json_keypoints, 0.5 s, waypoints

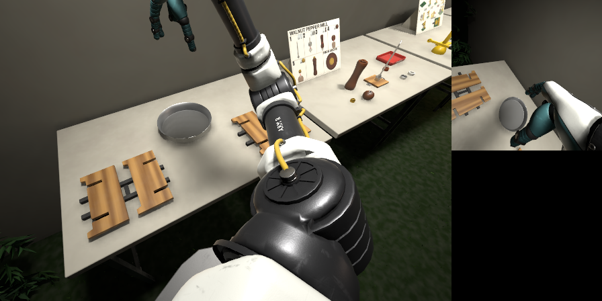R 431 -421 502, 5 0 -100, 100 1 5, 93, tips 15 -8 124, 24 99 126, 6 101 125, -10 40 67, -22 39 60. Base. Head -55 50. Camera 35 -69 702, 37 -52 -77, -82 -57 0
{"arm": {"points": [425.3, -420.1, 622.2, 374.9, -421.0, 499.5, 488.0, -420.0, 505.3], "thumb": [15.2, -8.1, 124.2], "index": [23.9, 99.2, 125.6], "middle": [6.0, 101.3, 125.3], "ring": [-10.2, 40.4, 67.1], "little": [-21.7, 38.8, 60.2]}, "base": [0.0, 0.0, 0.000], "head": [-0.961, 0.874]}

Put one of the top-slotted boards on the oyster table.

{"arm": {"points": [460.5, -447.5, 569.4, 424.9, -461.7, 450.7, 492.5, -456.1, 449.1], "thumb": [15.2, 16.6, 124.3], "index": [24.0, 76.4, 125.6], "middle": [6.0, 77.3, 125.3], "ring": [-10.2, 40.7, 66.4], "little": [-21.5, 38.9, 59.2]}, "base": [0.2, 0.3, 0.001]}
